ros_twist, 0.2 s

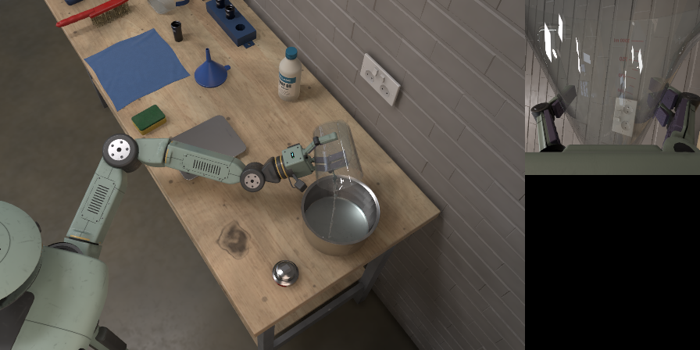R 667 -622 1131, 34 -87 35, 15 -32 -94, 111. Camera -87 -581 2198, 51 11 -86, 21 -98 -1

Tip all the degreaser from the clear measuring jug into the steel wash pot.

twist: {linear: {x: -0.010, y: -0.002, z: 0.008}, angular: {x: 0.07, y: -0.09, z: 0.00}}
gripper: {position: 0.097}
